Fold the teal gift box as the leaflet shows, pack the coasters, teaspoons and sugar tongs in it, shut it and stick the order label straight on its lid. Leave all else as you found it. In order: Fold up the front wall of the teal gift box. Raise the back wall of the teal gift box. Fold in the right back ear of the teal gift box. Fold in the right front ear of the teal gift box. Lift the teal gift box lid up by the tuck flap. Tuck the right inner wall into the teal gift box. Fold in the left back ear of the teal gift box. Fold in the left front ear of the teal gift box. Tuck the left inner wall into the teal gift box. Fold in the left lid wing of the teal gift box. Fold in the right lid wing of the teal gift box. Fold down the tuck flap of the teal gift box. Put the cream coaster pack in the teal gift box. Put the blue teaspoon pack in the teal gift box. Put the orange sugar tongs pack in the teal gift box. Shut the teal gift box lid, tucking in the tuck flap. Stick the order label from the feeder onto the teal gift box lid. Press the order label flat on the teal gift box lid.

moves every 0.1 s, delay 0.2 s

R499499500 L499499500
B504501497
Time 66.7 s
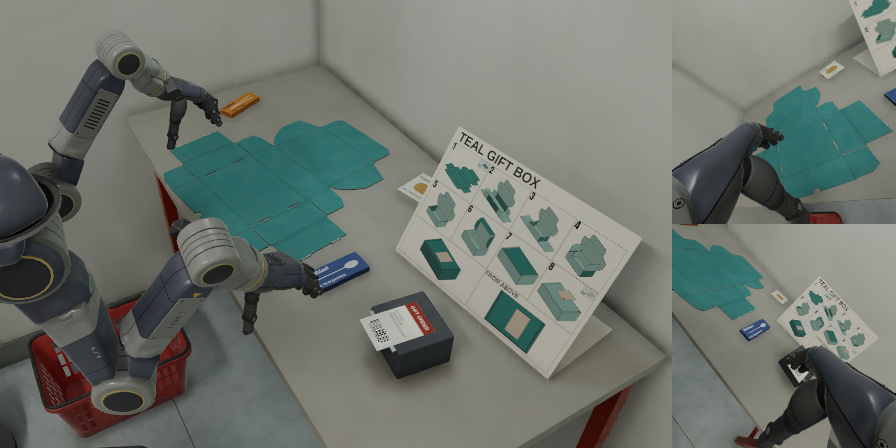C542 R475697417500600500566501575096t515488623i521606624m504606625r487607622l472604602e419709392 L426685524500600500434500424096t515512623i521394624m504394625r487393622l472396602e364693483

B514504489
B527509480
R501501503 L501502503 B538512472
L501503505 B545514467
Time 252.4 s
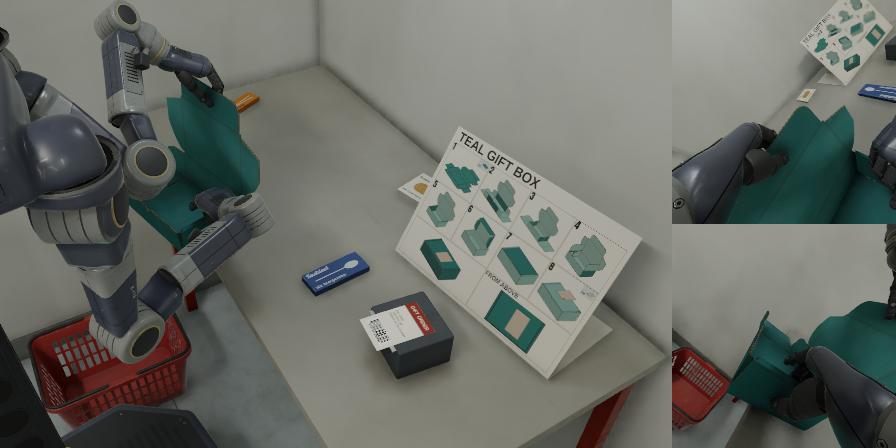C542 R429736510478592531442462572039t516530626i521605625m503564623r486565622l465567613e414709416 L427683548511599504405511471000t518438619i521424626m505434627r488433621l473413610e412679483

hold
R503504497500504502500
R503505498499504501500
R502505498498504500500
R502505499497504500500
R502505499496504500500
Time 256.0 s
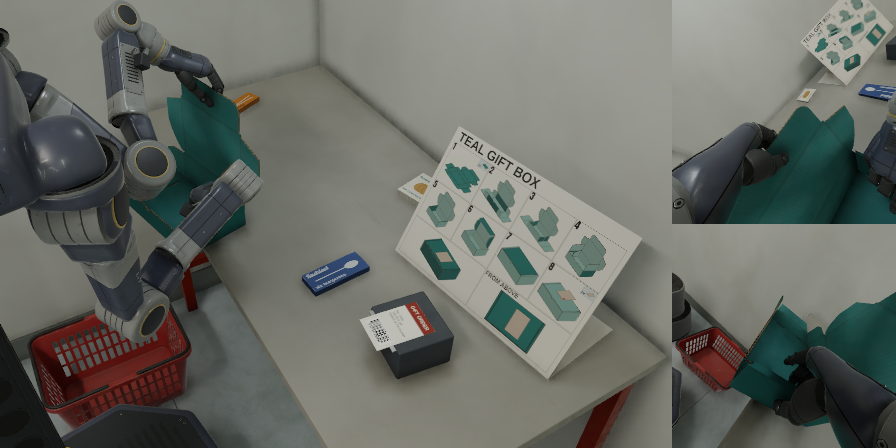C542 R428737511493599509436488576043t508529624i521605625m503568620r487569620l469567613e414707425 L427683548510599504405511470000t518438619i521424626m505434627r488433621l473413610e411679483

R499500500t501502500m503518504r501517501l503515497
Rt501503500m503518503r498514499l502513497
Rt500503500m501519500r497506499l499512497 L497504501
Rt502504500m497517499r498501499l497512497
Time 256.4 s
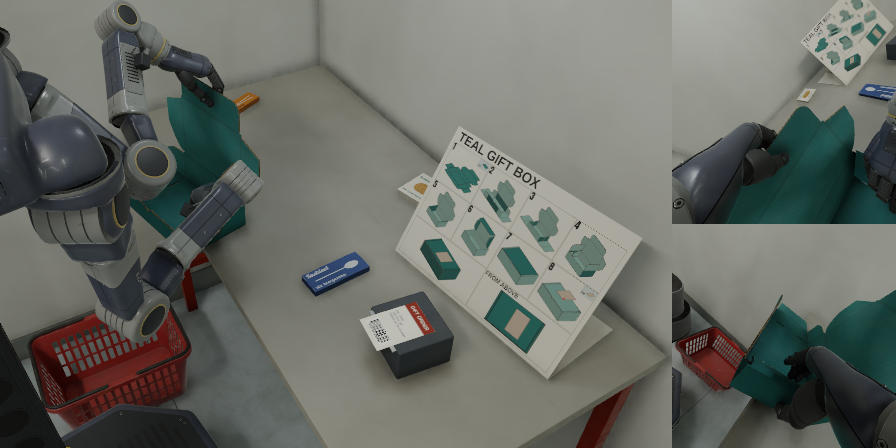C542 R428737511492599509436488576054t507528624i521605625m506589624r490589622l473582611e414707425 L428683548510599504405511470000t518438619i521424626m505434627r488433621l473413610e411679483

Rt504506500m495509499l497512496
Rt506507499m497494500r498497499l498508497
Rt507508498m500488500r498496499
Rt507506498m501489500r498495500
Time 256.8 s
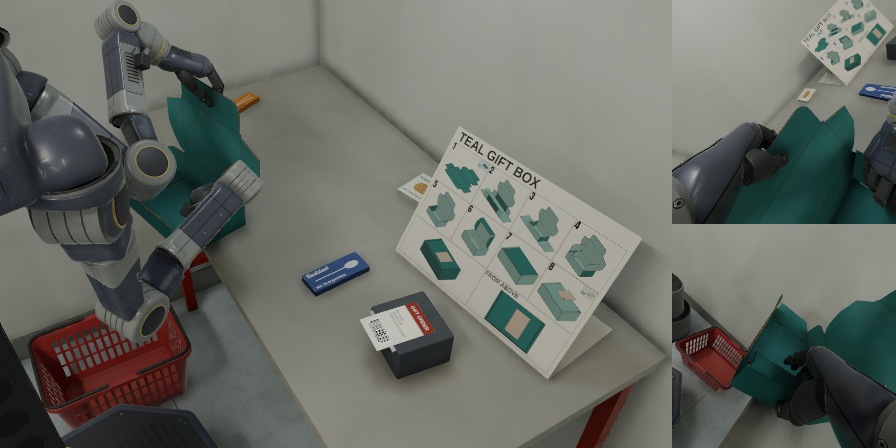C542 R428737511492599509436488576056t510530624i521605625m503598623r487590620l470595607e414707425 L427683548510599505405511470000t518438619i521424626m505434627r488433621l473413610e411679483

Rt506504498r499495501
Rt505503498r500497501
hold
hold
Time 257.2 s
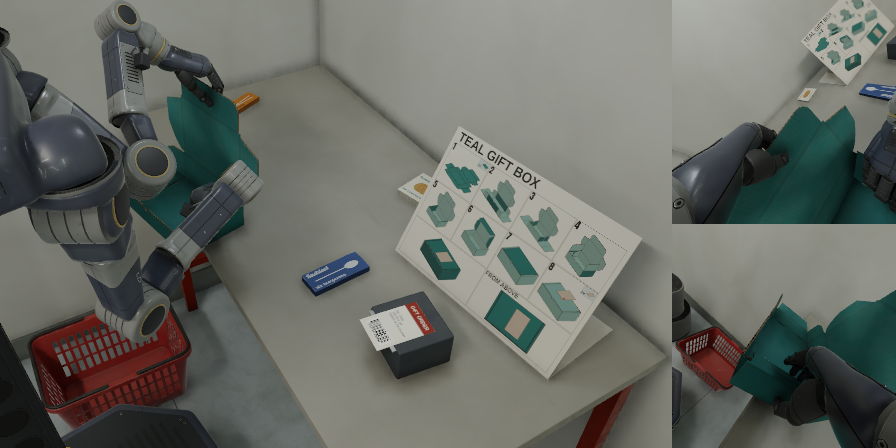C542 R428737511492599509436488576051t516531623i521605625m503591623r486588621l470596607e414707425 L427683548510599504405511470000t518438619i521424626m505434627r488433621l473413610e411679483

L497504499
L496503498
L495503497
L495504497
L495504497
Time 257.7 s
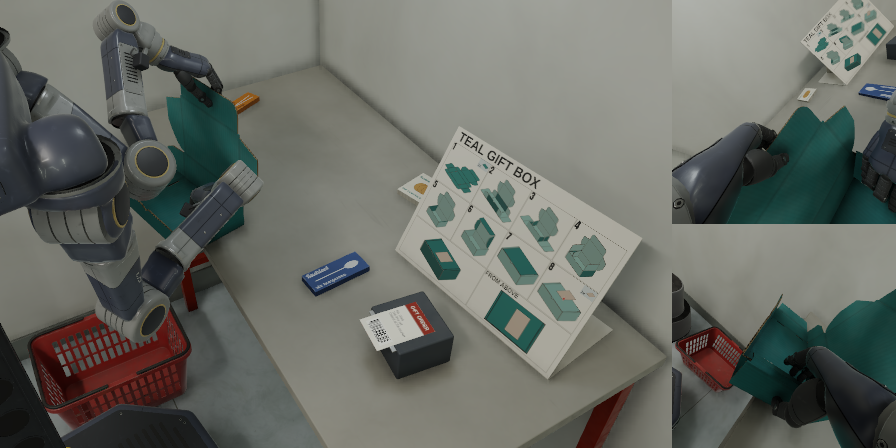C542 R428737511492599509436488576051t516531623i521605625m503590623r486588621l470596607e414707425 L427683547510599505405511470000t518438619i521424626m505434627r488433621l473413610e411679482

L495504497
L495504497
L495503497
L495504497
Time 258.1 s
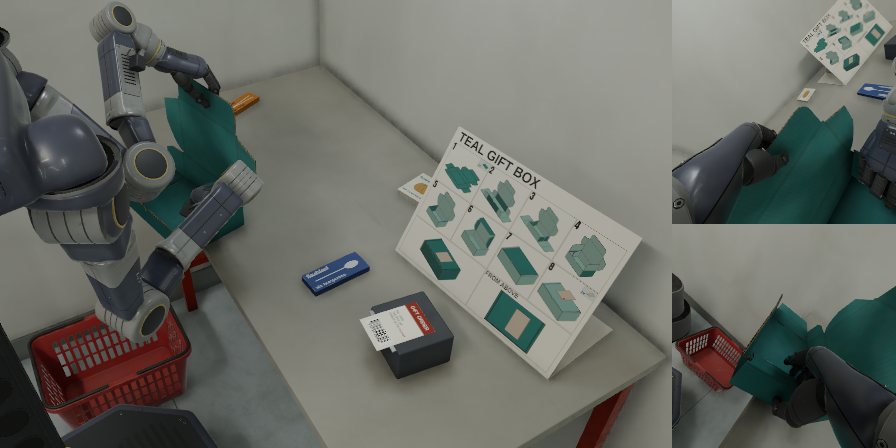C542 R428737511492599509436488576051t516531623i521605625m503590623r486588621l470596607e414707425 L425683546511599505405512470000t518438619i521424626m504433627r488433621l473413610e411680482

L495504497
hold
hold
hold
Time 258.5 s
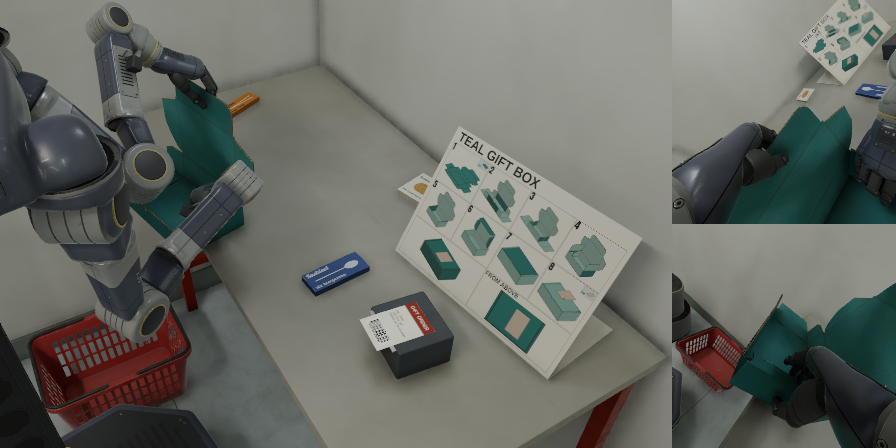C542 R428737511492599509436488576051t517531623i521605625m503590623r486588621l470596607e414707425 L424683545511599505405512470000t518438619i521424626m504433627r488433621l473413610e411680481

R499500500499500499500
L498503500
R498500501498499498500
R498500501497499497500
R498501501496499497500
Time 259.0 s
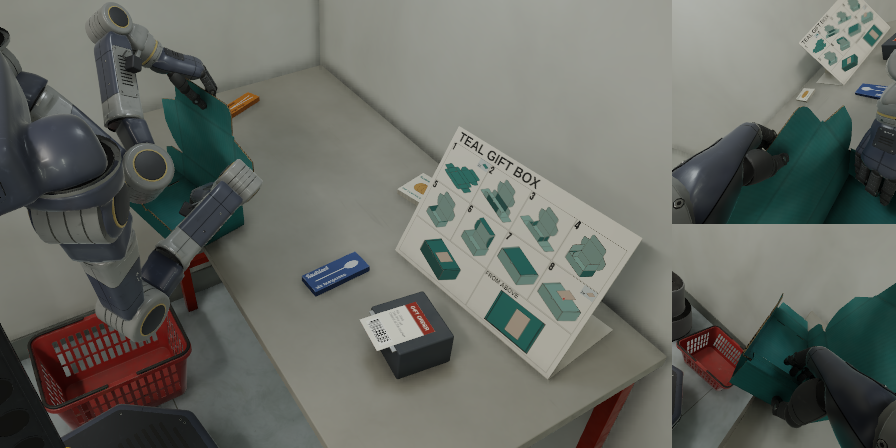C542 R428738511494600507435491576051t517532623i521605625m503590623r486587621l470596607e414707426 L424683545511599505405511470000t518438619i521424626m504434627r488433621l473413610e411680482

R498501501496500497500
R499502501496500497500
R498501501496499497500
R498501501496499497500
